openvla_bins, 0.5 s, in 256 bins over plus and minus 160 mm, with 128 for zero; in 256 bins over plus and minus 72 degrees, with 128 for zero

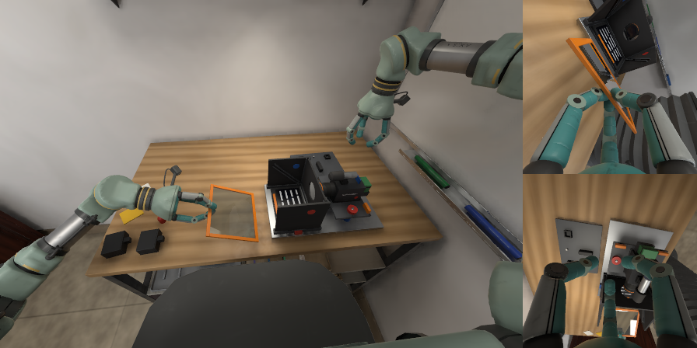R 315 -111 601, 0 70 72, -24 70 -68, 40, tips 0 -28 147, 24 14 147, -24 14 147. L -145 99 548, 91 21 35, 40 -66 -63, 0, tips 0 9 146, 5 -4 145, -5 -3 146. Base. Head -6 46. Camera 1345, 0 -69 -72

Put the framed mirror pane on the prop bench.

128 128 128 128 128 128 72 128 128 128 128 128 128 128 128 128 131 144 143 128 129 127 38 128 128 128 128 128 128 128 128 128 128 128 128 128 128
